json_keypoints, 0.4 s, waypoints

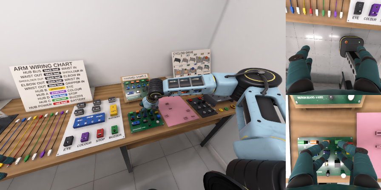R 501 -203 867, 38 -3 -93, -8 -100 0, 20, tips 19 -19 131, 19 18 131, -19 18 131, -19 -18 131. L 333 359 991, 0 0 -100, 0 -100 0, 112, tips 19 66 131, 19 -66 131, -19 -66 131, -19 66 131. Base. Camera 132 -30 1305, 72 -27 -63, -35 -94 0
{"right": {"points": [455.5, -199.5, 978.0, 502.3, -183.1, 866.9, 499.0, -223.3, 866.9], "thumb": [18.5, -18.5, 130.9], "index": [18.6, 18.1, 131.0], "middle": [-18.6, 18.3, 131.1], "ring": [-18.6, -18.3, 131.2]}, "left": {"points": [333.0, 358.8, 1110.9, 332.7, 293.0, 990.9, 332.8, 424.7, 991.0], "thumb": [18.6, 66.1, 131.0], "index": [18.6, -66.1, 131.0], "middle": [-18.6, -66.1, 131.0], "ring": [-18.6, 66.1, 131.0]}, "base": [0.0, 0.0, 0.000]}

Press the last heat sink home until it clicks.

{"right": {"points": [457.5, -177.2, 965.1, 504.3, -160.5, 854.0, 501.0, -200.9, 853.9], "thumb": [18.5, -17.9, 130.9], "index": [18.6, 18.2, 131.0], "middle": [-18.6, 18.0, 130.7], "ring": [-18.6, -18.3, 131.3]}, "left": {"points": [333.2, 359.8, 1110.5, 333.0, 294.1, 990.5, 333.2, 425.8, 990.6]}, "base": [0.0, -0.3, 0.000]}
